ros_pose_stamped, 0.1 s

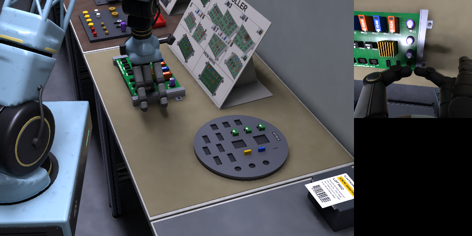R 280 578 64, -2 7 -100, 30 -95 -7, 3, tips 0 -14 157, 30 115 165, 0 12 160, -30 114 165. Camera 346 -684 919, 2 79 -62, 100 -3 0
pose: {position: {x: 0.2802, y: 0.5782, z: 0.0641}, orientation: {x: -0.988, y: -0.153, z: 0.007, w: 0.035}}
gripper: {position: 0.0033}
thumb: {thumb_x: 0.0000, thumb_y: -0.0141, thumb_z: 0.1572}
index: {index_x: 0.0303, index_y: 0.1154, index_z: 0.1647}
middle: {middle_x: 0.0000, middle_y: 0.0125, middle_z: 0.1597}
ring: {ring_x: -0.0303, ring_y: 0.1144, ring_z: 0.1652}

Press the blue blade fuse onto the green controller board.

pose: {position: {x: 0.3171, y: 0.5480, z: 0.0678}, orientation: {x: -0.988, y: -0.153, z: 0.009, w: 0.029}}
gripper: {position: 0.0040}
thumb: {thumb_x: 0.0000, thumb_y: -0.0142, thumb_z: 0.1570}
index: {index_x: 0.0303, index_y: 0.1233, index_z: 0.1587}
middle: {middle_x: 0.0000, middle_y: 0.0128, middle_z: 0.1597}
ring: {ring_x: -0.0303, ring_y: 0.1236, ring_z: 0.1576}
